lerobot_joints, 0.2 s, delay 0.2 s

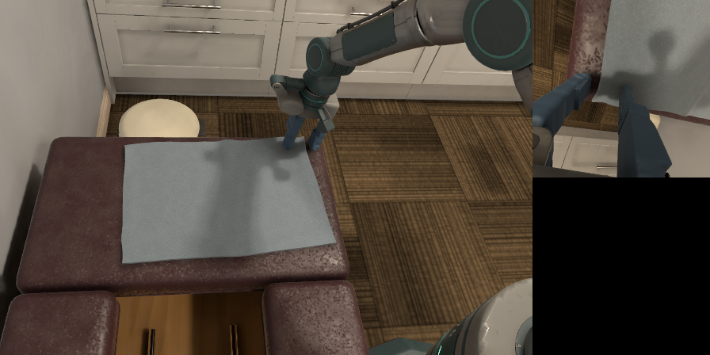R joints 17 54 85 14 38 14, 665 -153 16, 12 12 -99, 65 75 17, 47. Torso joints 9. Camera 327 482 786, 32 -53 -79, -77 -63 11
{"j1.pos": 16.7, "j2.pos": 53.6, "j3.pos": 84.5, "j4.pos": 13.8, "j5.pos": 37.9, "j6.pos": 13.6, "grip.pos": 53, "t1.pos": 9.2}

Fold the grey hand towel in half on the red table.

{"j1.pos": 16.8, "j2.pos": 53.6, "j3.pos": 84.6, "j4.pos": 14.0, "j5.pos": 37.9, "j6.pos": 13.4, "grip.pos": 46, "t1.pos": 9.1}
